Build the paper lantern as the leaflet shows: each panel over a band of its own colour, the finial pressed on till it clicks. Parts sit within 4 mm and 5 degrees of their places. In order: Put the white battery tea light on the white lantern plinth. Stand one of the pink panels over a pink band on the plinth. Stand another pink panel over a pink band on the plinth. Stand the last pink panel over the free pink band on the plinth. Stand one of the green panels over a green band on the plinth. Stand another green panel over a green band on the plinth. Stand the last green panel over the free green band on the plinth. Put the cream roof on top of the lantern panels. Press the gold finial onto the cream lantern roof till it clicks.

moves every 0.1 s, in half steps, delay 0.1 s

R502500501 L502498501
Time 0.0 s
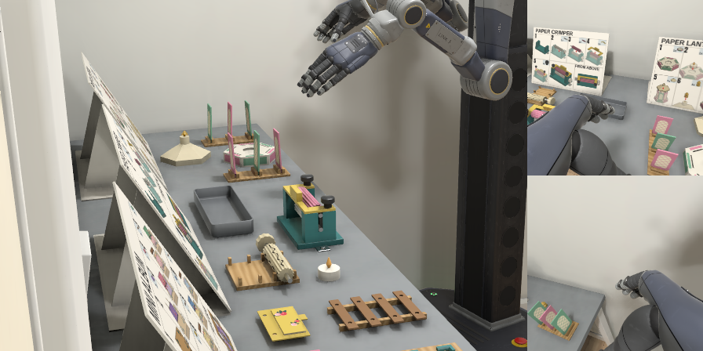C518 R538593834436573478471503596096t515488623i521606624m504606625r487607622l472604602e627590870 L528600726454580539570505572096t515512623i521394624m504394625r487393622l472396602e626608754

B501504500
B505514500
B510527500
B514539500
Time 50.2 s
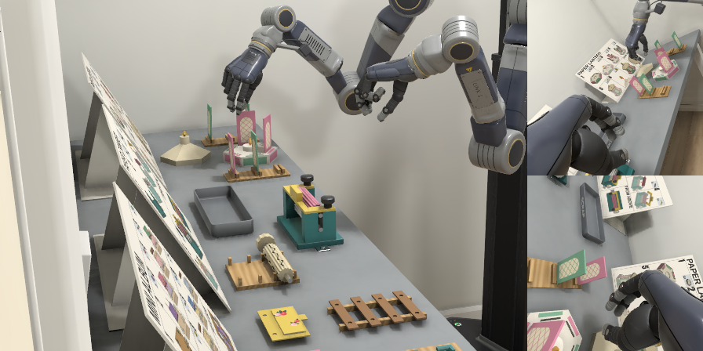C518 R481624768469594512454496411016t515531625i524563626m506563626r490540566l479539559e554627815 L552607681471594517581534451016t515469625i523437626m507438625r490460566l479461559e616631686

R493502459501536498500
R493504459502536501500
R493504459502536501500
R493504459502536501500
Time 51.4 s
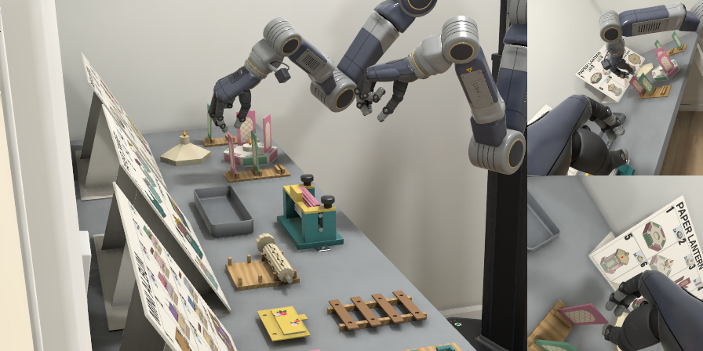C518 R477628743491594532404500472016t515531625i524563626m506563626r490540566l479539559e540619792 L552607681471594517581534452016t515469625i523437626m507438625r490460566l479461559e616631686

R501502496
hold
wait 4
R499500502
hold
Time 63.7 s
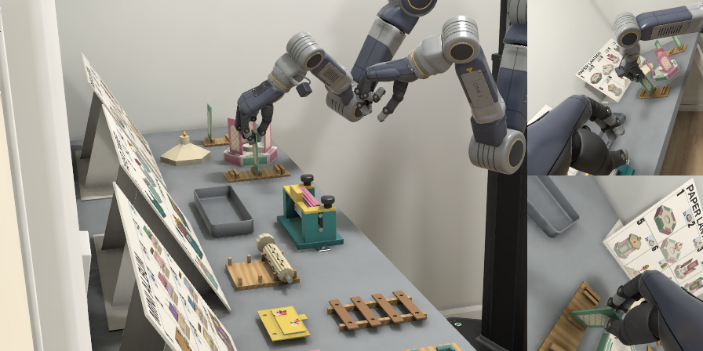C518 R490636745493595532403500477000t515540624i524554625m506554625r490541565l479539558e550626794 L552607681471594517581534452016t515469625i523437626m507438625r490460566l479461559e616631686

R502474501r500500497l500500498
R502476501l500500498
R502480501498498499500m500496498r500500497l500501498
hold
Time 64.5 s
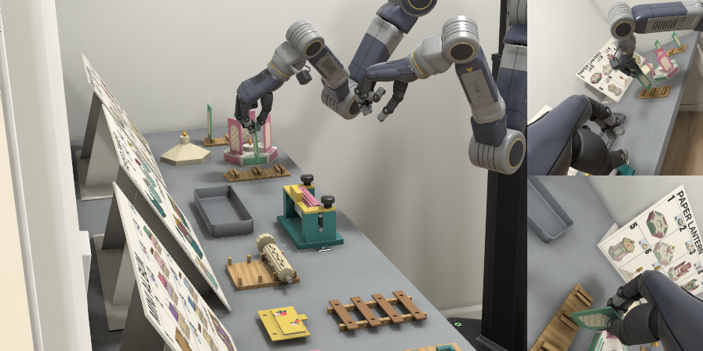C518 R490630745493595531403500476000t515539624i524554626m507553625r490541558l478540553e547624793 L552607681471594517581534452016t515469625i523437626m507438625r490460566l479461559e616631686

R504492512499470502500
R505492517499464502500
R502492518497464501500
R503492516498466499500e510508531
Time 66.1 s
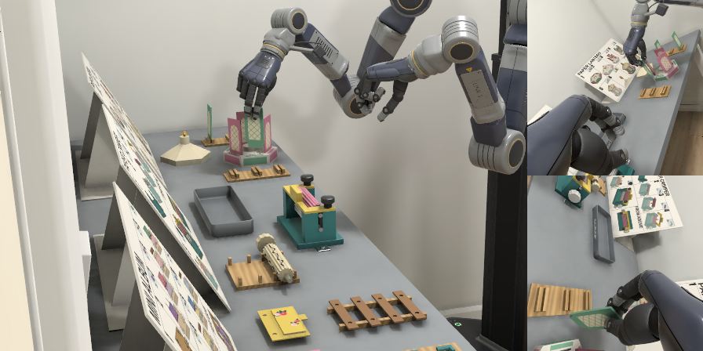C518 R490624757469595507468496405000t515539624i524554626m507553625r490541558l478541553e555628811 L552607681471594517581534452016t515469625i523437626m507438625r490460566l479461559e616631686

R503494516500464500500
R500494517500466500500
R500496517500466500500
R502496518499466502500
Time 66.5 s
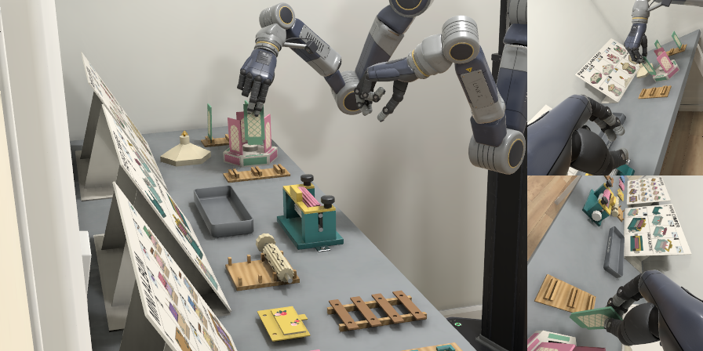C518 R490623760468595498495496400000t515539624i524554626m507553625r490541558l478541553e552626815 L552607681471594517581534452016t515469625i523437626m507438625r490460566l479461559e616631686

R502498518497468501500
R500510519498474499500
R499522521500482500500
R500526517500490500500
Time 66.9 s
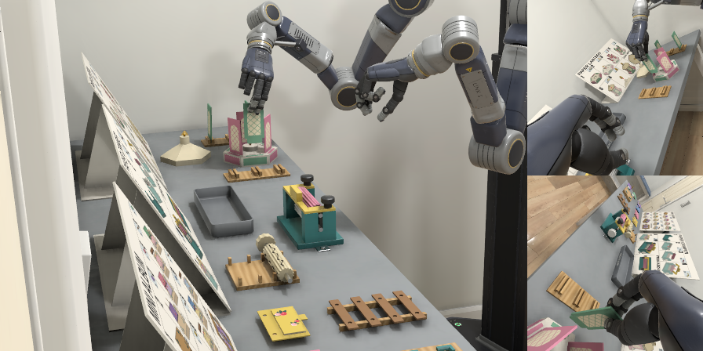C518 R490624764469594489519495402000t515539624i524554626m507553625r490541558l478541553e550624817 L552607681471594517581534452016t515469625i523437626m507438625r490460566l479461559e616631686

R502526513e512504508
R501518509
R501508504
R501502503
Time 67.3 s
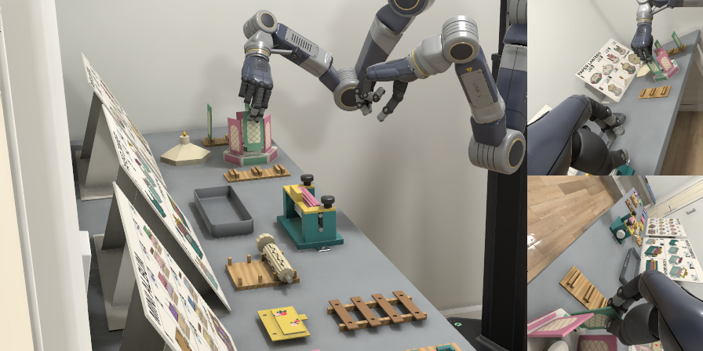C518 R489629767469594487523494403000t515539624i524554626m507553625r490541558l478541553e553625819 L552607681471594517581534451016t515469625i523437626m507438625r490460566l479461559e616631686

R501502503
hold
hold
hold
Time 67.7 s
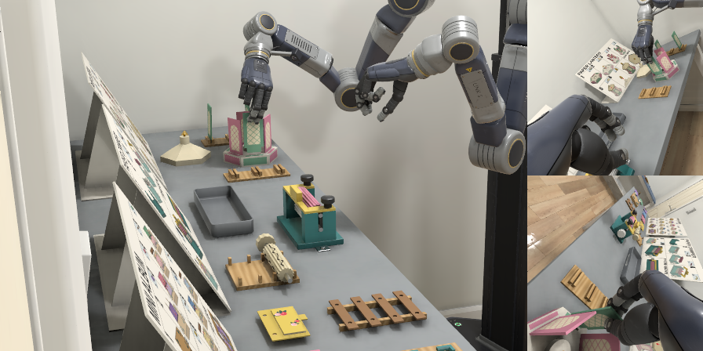C518 R489630768470594487523495403000t515539624i524554626m507553625r490541558l478541553e553626819 L552607681471594517581534451016t515469625i523437626m507438625r490460566l479461559e616631686

hold
R501500503502500501500
R501502504
R501502504
R501502503
R501502503
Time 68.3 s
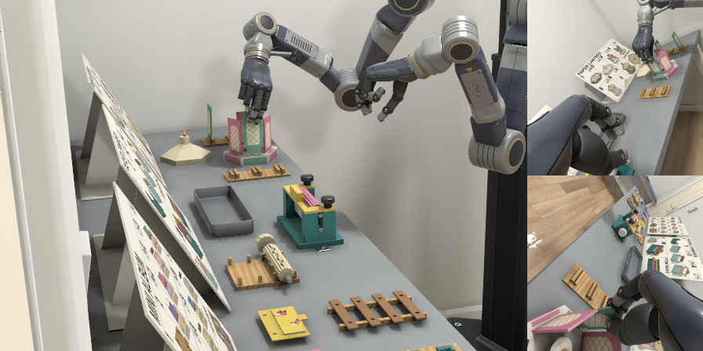C518 R489630768469594488523495403000t515539624i524554626m507553625r490541558l478541553e553625819 L552607681471594517581534451016t515469625i523437626m507438625r490460566l479461559e616631686

R503504503
R504506501
R502506501
R503508499
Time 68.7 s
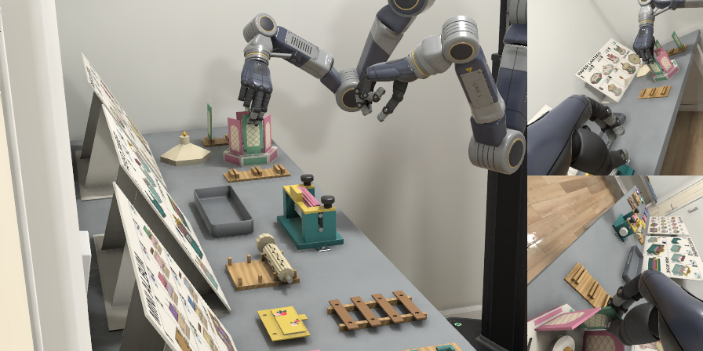C518 R489631769469594488523495403000t515539624i524554626m507553625r490541558l478541553e554626819 L552607681471594517581534451016t515469625i523437626m507438625r490460566l479461559e616631686

R503508499
R503506499
R502506501
R502508501
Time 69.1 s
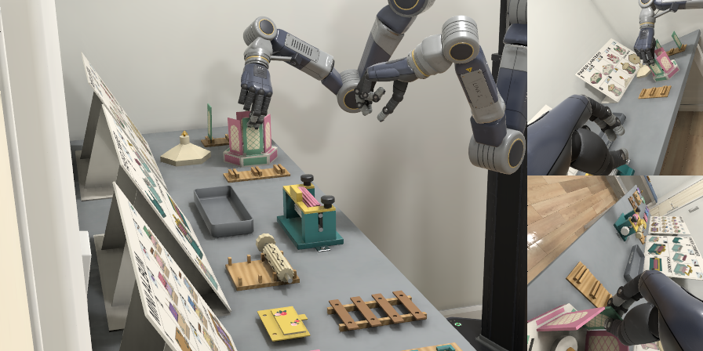C518 R489633769469594488523495403000t515539624i524554626m507553625r490541558l478541553e555627818 L552607681471594517581534451016t515469625i523437626m507438625r490460566l479461559e616631686

R502506501
hold
hold
Rt501504499i500498499m500498499
Rt500501500i500499500m500499500
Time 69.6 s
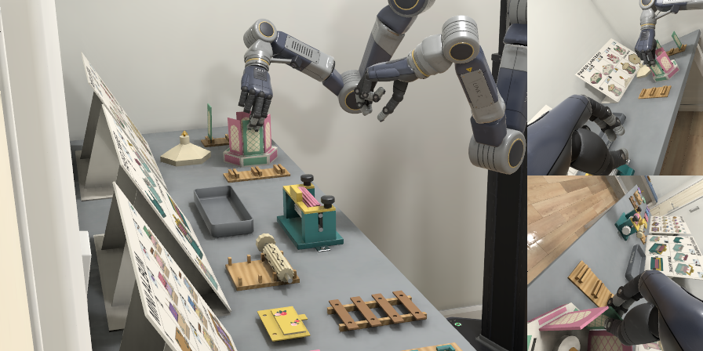C518 R489635769469594488523495403000t515539625i524554626m507554625r490541558l478541553e556627818 L552607681471594517581534451016t515469625i523437626m507438625r490460566l479461559e616631686

Rt500499500i500502500m500502500
Rt500497500i500503500m500503500
Rt500496500i500504500m500504500
Rt500493500i500508500m500507500r500500502l500500502
Ri500506500l500499504
Rr500499506
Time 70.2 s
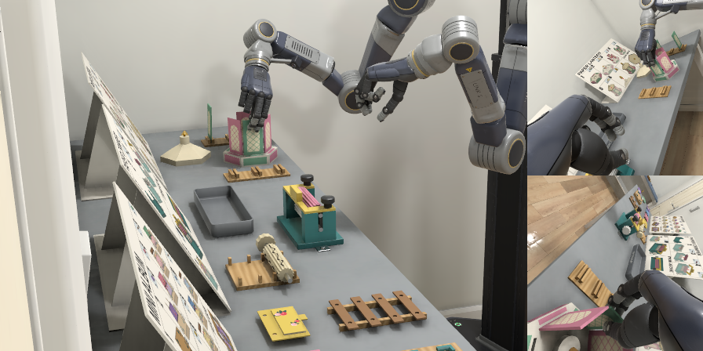C518 R489635769469594488523495403009t515534625i524559626m507558625r490541558l478540553e556627818 L552607681471594517581534452016t515469625i523437626m507438625r490460566l479461559e616631686

Rl500500503
Rr500499505l500500502
R502494501r500500502
R502488505r500500502l501500501
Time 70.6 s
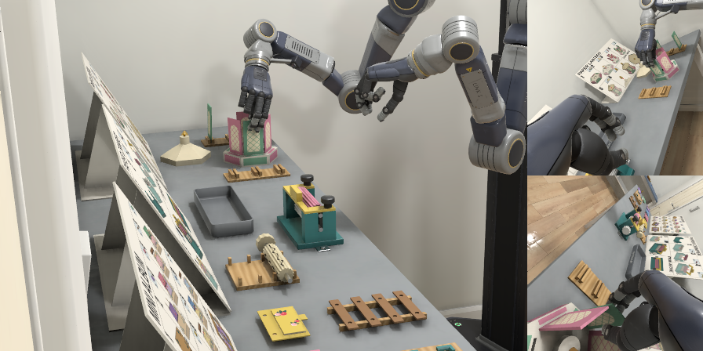C518 R489635769469594488523495403016t515531625i524562626m507562625r490540564l478540557e556627818 L552607681471594517581534451016t515469625i523437626m507438625r490460566l479461559e616631686

R502474507l501500501
R502458505
R501452509499506497500l500499501
R499460521496516492500
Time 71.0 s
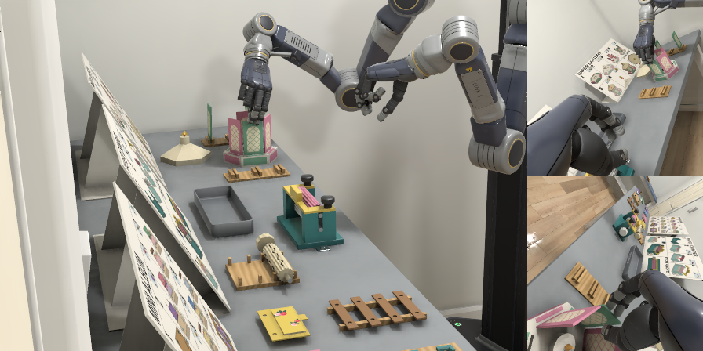C518 R489629770469594488523495403016t515531625i524562626m507562625r490540566l479540559e553625819 L552607681471594517581534451016t515469625i523437626m507438625r490460566l479461559e616631686

R499474532493524489500
R499484540493530489500
R500492542494530487500
R497496544492530487500
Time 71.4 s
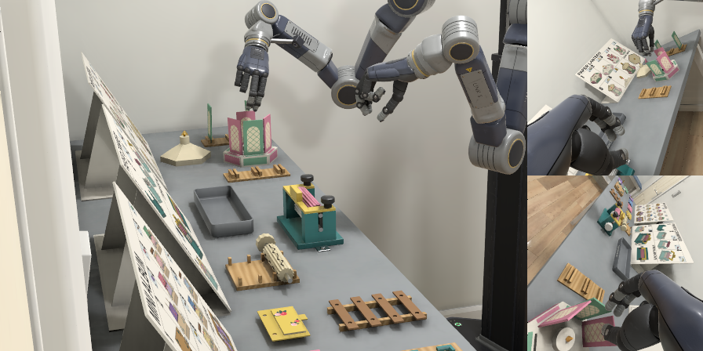C518 R488623776474596489506490401016t515531625i524562626m507562625r490540566l478539559e552624821 L552607681471594517581534451016t515469625i523437626m507438625r490460566l479461559e616631686

R496498541492532487500
R496500541494532487500
R496502541494532487500
R496502541494532487500
